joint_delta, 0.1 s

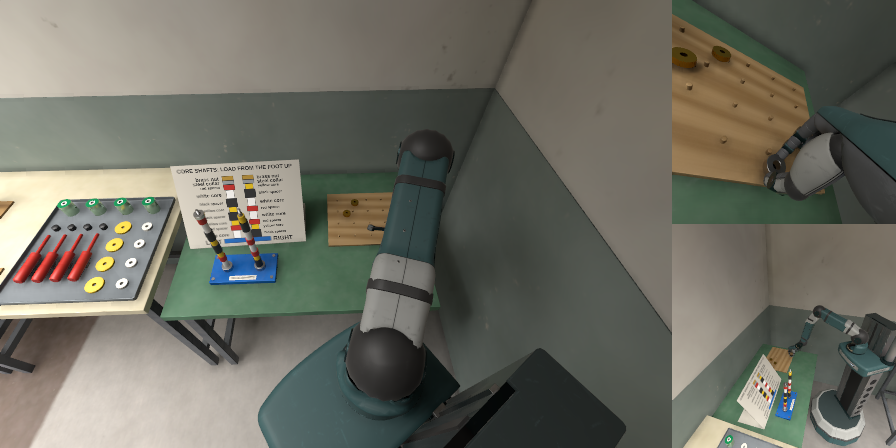R joints 52 65 103 -26 8, 415 -416 745, 7 5 -100, 53 -85 0, 11, tips 15 28 124, 16 64 126, 6 44 65. Torso joints 700. Base. Head -36 52. Camera 1 129 1645, 50 -36 -78, -58 -81 0

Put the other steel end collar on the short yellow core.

R499473520507499489t501513496i502486496m500501498 B500500500
